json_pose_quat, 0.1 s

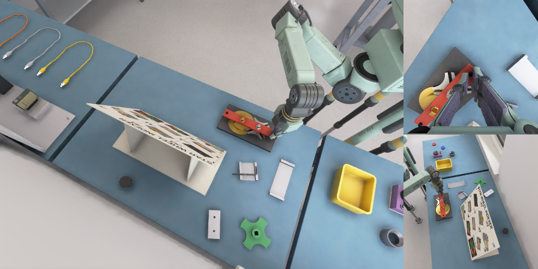R 528 177 61, 0 0 -100, -28 96 0, 9. Base. Camera 823 507 776, -1 -40 -92, -100 -2 2
{"arm": {"position": [0.528, 0.177, 0.061], "rotation": [0.002, 0.144, -0.990, 0.000], "gripper": 0.009}, "base": [0.000, 0.000, 0.000]}

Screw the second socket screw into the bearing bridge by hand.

{"arm": {"position": [0.528, 0.176, 0.060], "rotation": [-0.001, 0.057, -0.998, 0.003], "gripper": 0.007}}
